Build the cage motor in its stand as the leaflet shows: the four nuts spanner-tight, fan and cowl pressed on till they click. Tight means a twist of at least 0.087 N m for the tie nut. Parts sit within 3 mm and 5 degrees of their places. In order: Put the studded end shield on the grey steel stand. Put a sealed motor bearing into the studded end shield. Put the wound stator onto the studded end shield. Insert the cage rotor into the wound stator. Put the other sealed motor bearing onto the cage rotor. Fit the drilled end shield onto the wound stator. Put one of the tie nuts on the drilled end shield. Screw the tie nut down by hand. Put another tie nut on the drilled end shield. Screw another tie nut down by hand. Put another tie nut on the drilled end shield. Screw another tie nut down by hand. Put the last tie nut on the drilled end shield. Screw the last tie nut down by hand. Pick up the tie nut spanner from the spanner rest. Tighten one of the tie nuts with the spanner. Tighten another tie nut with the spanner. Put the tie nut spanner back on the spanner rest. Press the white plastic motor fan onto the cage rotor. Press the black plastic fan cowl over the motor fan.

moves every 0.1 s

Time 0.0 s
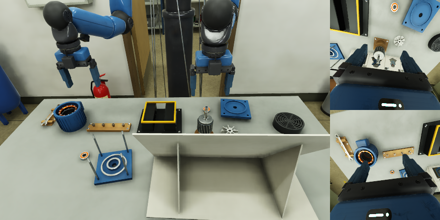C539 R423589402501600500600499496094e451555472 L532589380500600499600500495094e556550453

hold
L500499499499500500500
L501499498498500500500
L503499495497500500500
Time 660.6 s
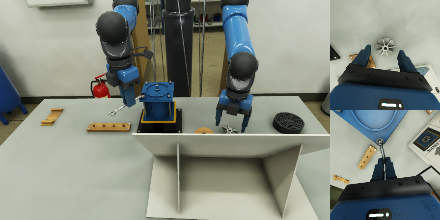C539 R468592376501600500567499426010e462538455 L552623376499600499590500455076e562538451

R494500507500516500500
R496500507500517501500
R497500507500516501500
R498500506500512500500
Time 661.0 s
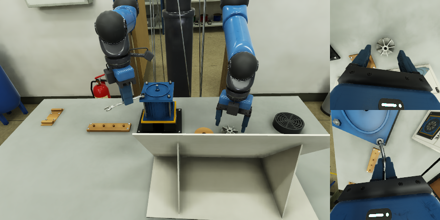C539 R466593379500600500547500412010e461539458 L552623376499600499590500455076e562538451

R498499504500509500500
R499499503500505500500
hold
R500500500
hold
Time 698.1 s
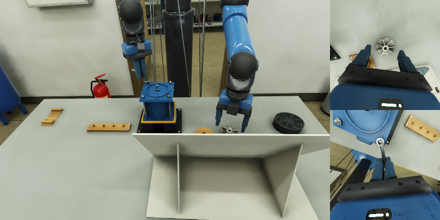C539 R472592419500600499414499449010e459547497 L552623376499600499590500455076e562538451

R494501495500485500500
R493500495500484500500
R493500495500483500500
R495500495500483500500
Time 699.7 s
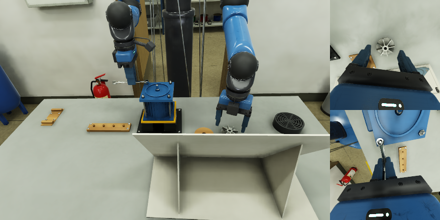C539 R466593408500600499494499400010e460546487 L552623376499600499590500455076e562538451

hold
hold
hold
R500500500
R500501500
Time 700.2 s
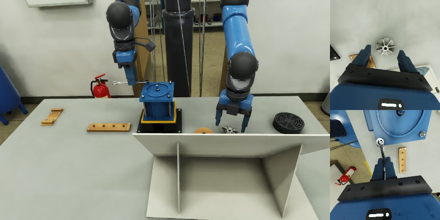C539 R466593408500600499495499400010e460546487 L552623376499600499590500455076e562538451

R500501500
R500501500
R500501500
R500502500
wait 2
R499502499
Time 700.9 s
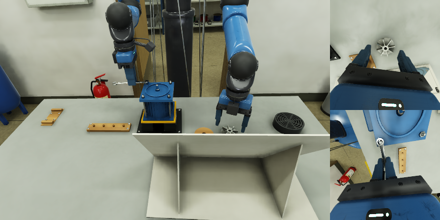C539 R466593408501600499495499400010e460546487 L552623376499600499590500455076e562538451

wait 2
R500502500
hold
R500502500500501501500
R500501500
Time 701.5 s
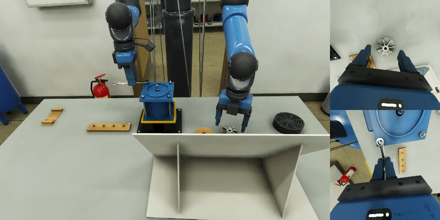C539 R466593408501600499495499400010e460546487 L552623376499600499590500455076e562538451

R500501500500502501500
R499501500
hold
hold
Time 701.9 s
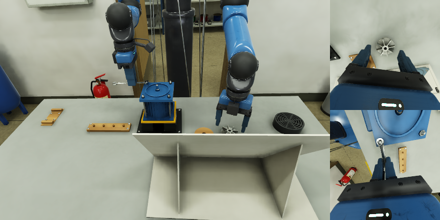C539 R465593408500600499493499400010e460546487 L552623376499600499590500455076e562538451

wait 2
R500500500
hold
R500501500
hold
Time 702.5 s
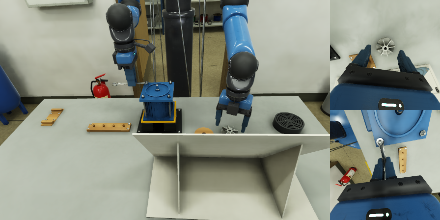C539 R465594408500600499493499400010e460546487 L552623376499600499590500455076e562538451

R501501500
hold
hold
R500501500
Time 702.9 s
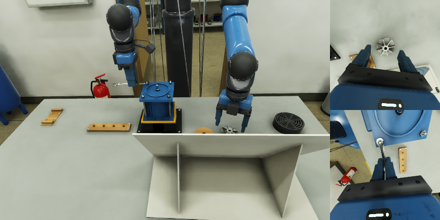C539 R466594408500600499493499400010e460546487 L552623376499600499590500455076e562538451

hold
hold
R501500501500503501500
R501501503500506500500
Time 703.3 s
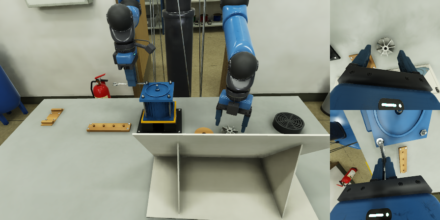C539 R466594408500600499490499400010e460546487 L552623376499600499590500455076e562538451

R501501504500510500500
R501501505500512500500
R502501505501513501500
R503501505501514500500
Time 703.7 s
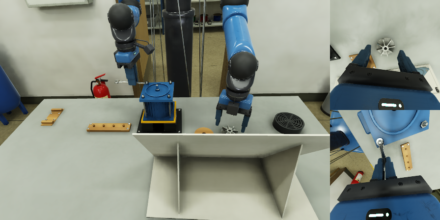C539 R466594411500600499474499403010e460547489 L552623376499600499590500455076e562538451

R503501505500515500500
R503501505500514500500
R502501504500511500500
R502501503500509500500
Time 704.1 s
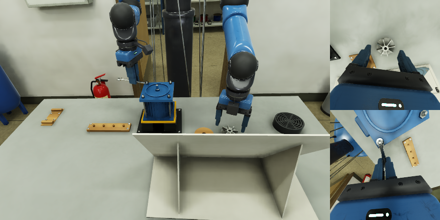C539 R467594413500600499458499409010e460547492 L552623376499600499590500455076e562538451

hold
hold
R501501500
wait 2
R500501499500499500500
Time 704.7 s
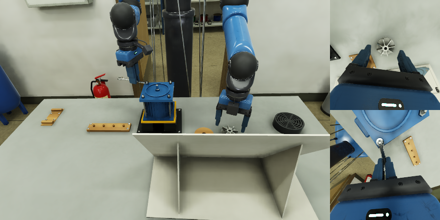C539 R467594413499600499456499410010e460547492 L552623376499600499590500455076e562538451

R500501498500496500500
R499501497500494500500
R499500497500494500500
R499499498501496500500
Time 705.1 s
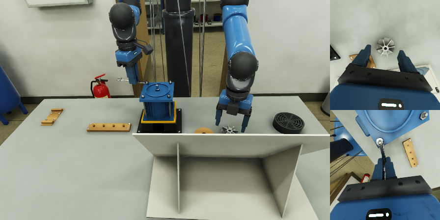C539 R466594412500600499463499407010e460547491 L552623376499600499590500455076e562538451

R500498499
R500496499
R499493499499500500500
R499491499
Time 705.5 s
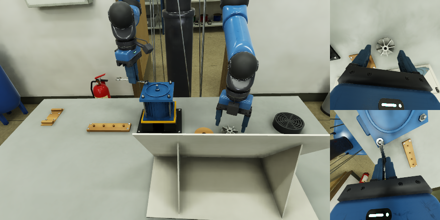C539 R466593412500600499464499407010e460547490 L552623376499600499590500455076e562538451

R500491500
R500493500500498500500
R500496499500496500500
R501495497500494500500
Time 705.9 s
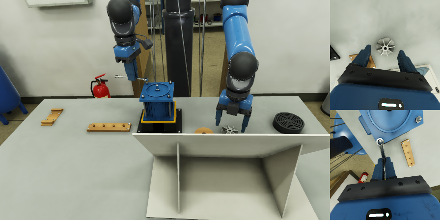C539 R466590411500600499467499406010e460547490 L552623376499600499590500455076e562538451

R502492496500491500500
R503492495500487500500
R504494493500485500500
R504497493501484500500
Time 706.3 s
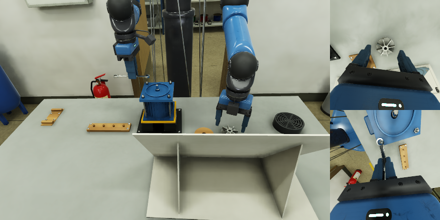C539 R467587409500600499482499402010e460546487 L552623376499600499590500455076e562538451

R505499493500483500500
R506499492500483500500
R506499493500483500500
R506499492500483500500
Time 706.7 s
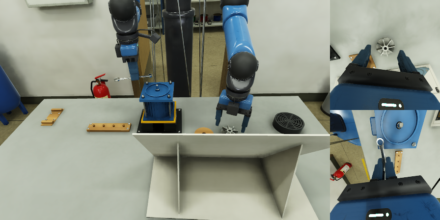C539 R470587406500600500511500401010e461546483 L552623376499600499590500455076e562538451

R505499491500483500500
R505500491500483500500
R506501492500483500500
R506499492499483500500
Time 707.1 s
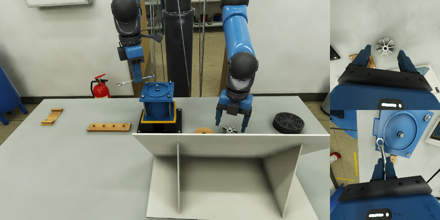C539 R472587402500600500537500407010e461545479 L552623376499600499590500455076e562538451

R506499493500483500500
R509499494500484500500
R511499494500484500500
R510500494500483500500
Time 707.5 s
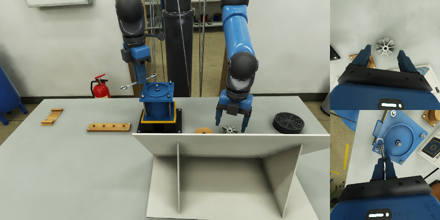C539 R476586399500600500559500420010e463545476 L552623376499600499590500455076e562538451

R510500494500483499500
R510499494500483499500
R510500495500483500500
R510500496500483500500
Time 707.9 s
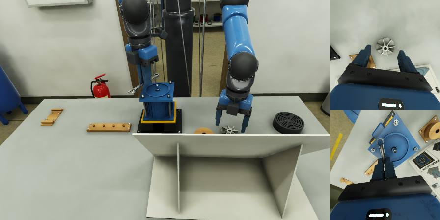C539 R481587396501600500579499438010e464544473 L552623376499600499590500455076e562538451

R510499496499483500500
R510499495499483500500
R510499495500483500500
R510499496500483500500
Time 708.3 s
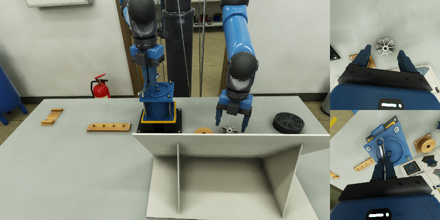C539 R485587394501600499591499458010e465543470 L552623376499600499590500455076e562538451

R510500498500483500500
R511499499500483500500
R512498500500483500500
R512499500500483500500
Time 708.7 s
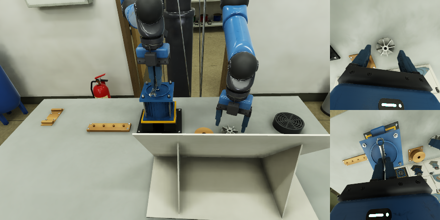C539 R490586393501600500599499487010e467543469 L552623376499600499590500455076e562538451

R512500500500484500500
R512500500500484500500
R512500500500483500500
R512500500500483500500
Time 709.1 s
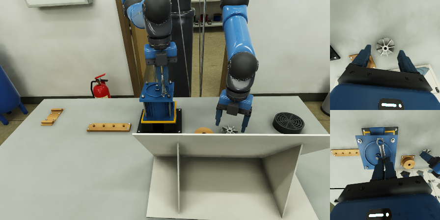C539 R495586394500600500599500513010e469542468 L552623376499600499590500455076e562538451

R512500500500483500500
R512500501500483499500
R512500501500483499500
R512500502500483500500
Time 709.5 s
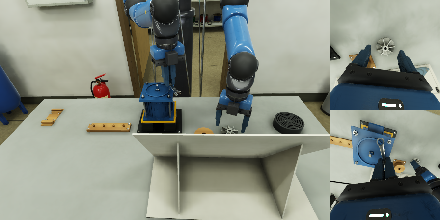C539 R501587394501600500592499538010e470542467 L552623376499600499590500455076e562538451

R511500504500483500500
R511501506500483500500
R511501506500483500500
R511502506500483500500
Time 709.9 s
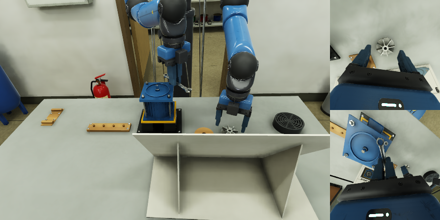C539 R505587396501600500581499559010e472542467 L552623376499600499590500455076e562538451

R510502506500483500500
R510502506500484500500
R510501505500485500500
R508501504500487500500
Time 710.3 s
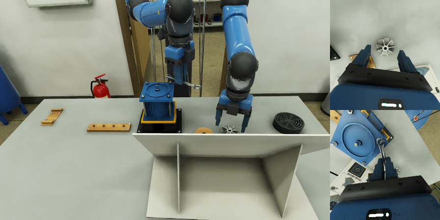C539 R510588398500600501561499579010e473542468 L552623376499600499590500455076e562538451

R506501503500489500500
R504501503500492500500
R503500502500496500500
R502500501
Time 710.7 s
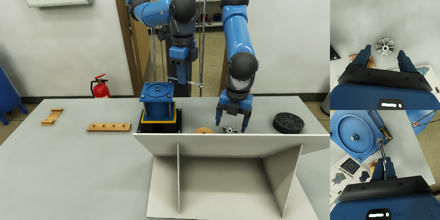C539 R512589399500600501551500586010e474542468 L552623376499600499590500455076e562538451

R501501500
R500502499
R500503499
R500504500
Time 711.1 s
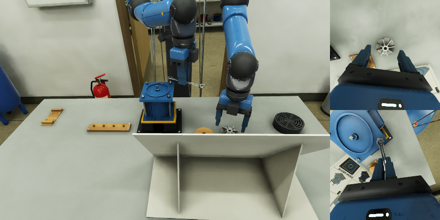C539 R512590399500600501551499586010e474542468 L552623376499600499590500455076e562538451

R500505500
R500505500
R499504500
R499503500
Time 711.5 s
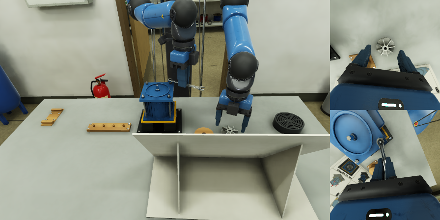C539 R512592399500600501551499586010e474542468 L552623376499600499590500455076e562538451

hold
hold
hold
R500500500
R500501500
